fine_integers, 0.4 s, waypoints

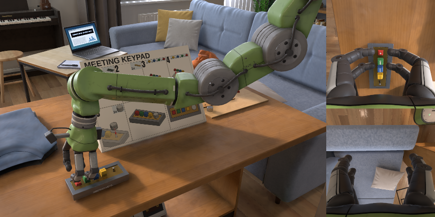R 387 -733 208, 0 0 -100, 0 100 0, 126, tips 18 -74 147, 18 74 147, -18 74 147, -18 -74 147. L 288 695 53, 1 22 -98, 100 0 1, 24, tips 18 20 131, 18 -20 131, -18 -20 130, -18 20 130. Base. Camera -363 841 574, 75 -48 -46, -53 -85 1
38727,-73339,20807,-2,-31399,-28,12610,1843,-7383,14668,1842,7364,14673,-1842,7365,14673,-1842,-7364,14674,28797,69519,5288,-21062,-21139,-2393,2410,1838,2039,13064,1842,-1971,13050,-1842,-1965,13034,-1842,2042,13034,0,0,0

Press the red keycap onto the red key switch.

38740,-73314,20815,-1,-31408,-17,12610,1843,-7381,14669,1842,7362,14675,-1842,7362,14674,-1842,-7362,14674,29438,67355,6909,-20322,-21954,-2209,2375,1838,2000,13081,1842,-1955,13074,-1842,-1953,13042,-1842,2088,13056,-13,8,0
